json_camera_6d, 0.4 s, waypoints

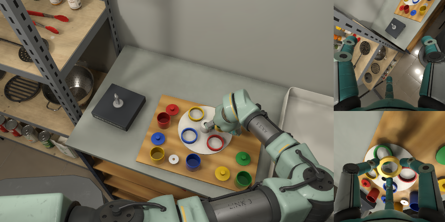R 190 42 990, 1 23 97, -22 95 -22, 52, tips 0 -33 146, 30 17 146, -30 18 146. L -446 -51 653, 50 -4 86, 64 69 -34, 142, tips 0 82 147, 71 -41 147, -71 -41 147. Base. Camera 1784, -3 -52 -86
{"right": {"position": [0.190, 0.042, 0.990], "rotation": [0.975, 0.216, -0.057, -0.224, 0.948, -0.225], "gripper": 0.052, "thumb": [0.000, -0.033, 0.146], "index": [0.030, 0.017, 0.146], "middle": [-0.030, 0.018, 0.146]}, "left": {"position": [-0.446, -0.051, 0.653], "rotation": [0.582, -0.724, -0.370, 0.641, 0.688, -0.339], "gripper": 0.142, "thumb": [0.000, 0.082, 0.147], "index": [0.071, -0.041, 0.147], "middle": [-0.071, -0.041, 0.147]}, "base": [0.000, 0.000, 0.000]}

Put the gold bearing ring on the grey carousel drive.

{"right": {"position": [0.044, -0.018, 0.971], "rotation": [0.974, 0.204, -0.094, -0.225, 0.911, -0.347], "gripper": 0.037, "thumb": [0.000, -0.024, 0.144], "index": [0.018, 0.011, 0.143], "middle": [-0.019, 0.011, 0.143]}, "left": {"position": [-0.447, -0.051, 0.653], "rotation": [0.581, -0.724, -0.372, 0.641, 0.688, -0.339], "gripper": 0.142, "thumb": [0.000, 0.082, 0.147], "index": [0.071, -0.041, 0.147], "middle": [-0.071, -0.041, 0.147]}, "base": [0.000, 0.000, 0.000]}
